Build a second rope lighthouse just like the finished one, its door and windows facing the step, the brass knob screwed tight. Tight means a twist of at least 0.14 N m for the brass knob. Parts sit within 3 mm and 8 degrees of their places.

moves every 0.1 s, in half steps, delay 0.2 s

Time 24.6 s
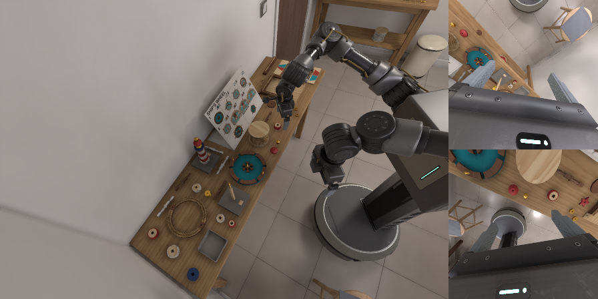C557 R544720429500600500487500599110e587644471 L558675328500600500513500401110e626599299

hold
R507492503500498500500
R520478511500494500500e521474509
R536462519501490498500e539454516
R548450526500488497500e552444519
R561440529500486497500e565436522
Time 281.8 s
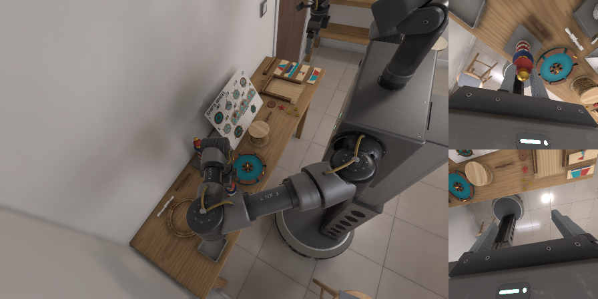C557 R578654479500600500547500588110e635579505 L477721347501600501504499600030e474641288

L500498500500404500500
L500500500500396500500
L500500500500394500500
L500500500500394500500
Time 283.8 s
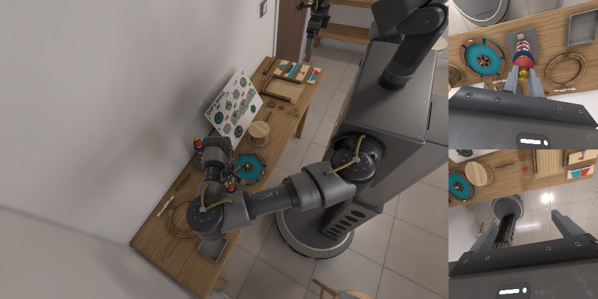C557 R578654479500600500547500588110e635579505 L477720347499600501413499450021e473640288

L500500500500606500500
L500500500500606500500
L500500500500606500500
L500500500500606500500
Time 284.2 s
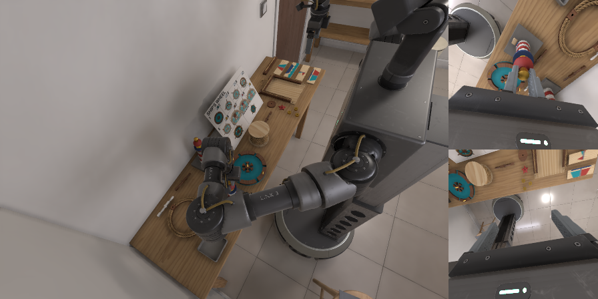C557 R578654479500600500547500588110e635579505 L477720347499600501401499514021e473640288

L500500500500606500500
L500500500500606500500
L500500500500606500500
L500500500500608500500
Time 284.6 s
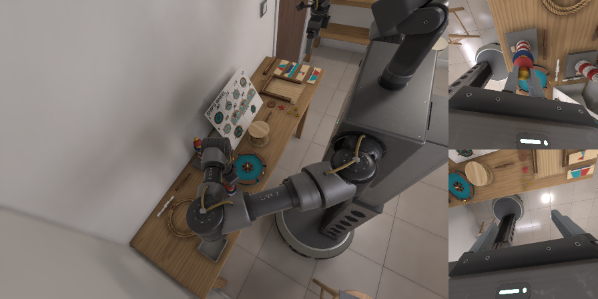C557 R578654479500600500547500588110e635579505 L478720347500600501438499578021e474640288

L500500500500608500500
L500500500500606500500
L500500500500606500500
L500500500500606500500
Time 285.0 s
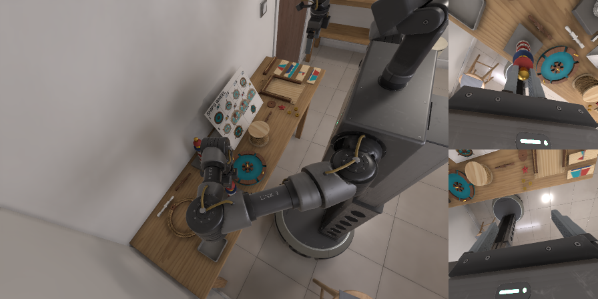C557 R578654479500600500547500588110e635579505 L478720346501600501509499600021e473640288

L499500502500606500500
L500500500500606500500
L500498500500606500500
L500498500500606500500
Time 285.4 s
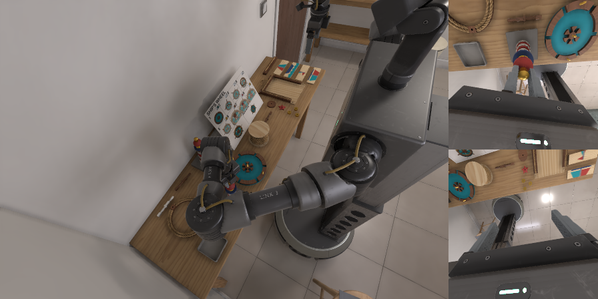C557 R578654479500600500547500588110e635579505 L478720346501600500580499559021e473640289

L500498500500606500500
L500498500500606500500
L500498500500606500500
L502498501500606500500
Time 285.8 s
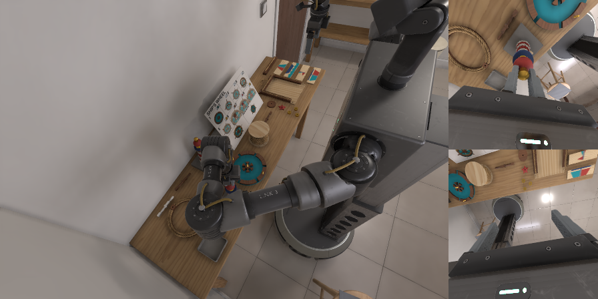C557 R578654479500600500547500588110e635579505 L477720346501600499599499488021e473639289

L502498501500606500500
L500498500500606500500
L500498500500606500500
L500498500500594500514
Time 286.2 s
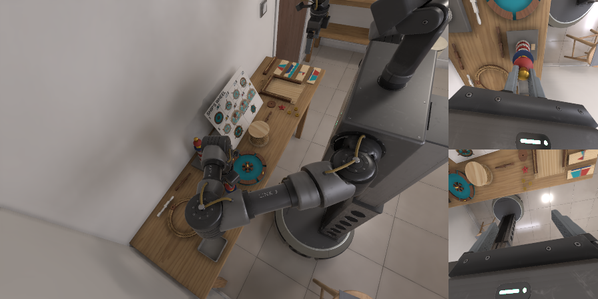C557 R577654479500600500547500588110e635579505 L477720346500600499564499423021e473639290

L500498500500556500509
L500500500500520500500
hold
hold
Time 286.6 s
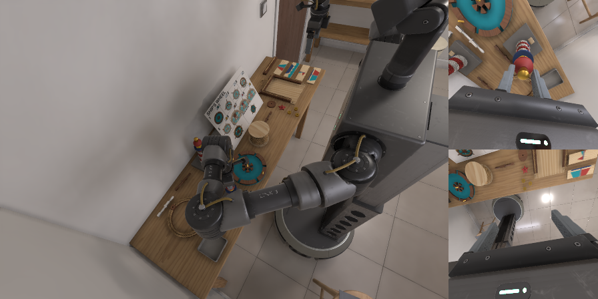C557 R578654479500600500547500588110e635579505 L477720346499600499517499401035e473639289

hold
L501500498500486500500
L501500498500450500500
L500500500500414500500
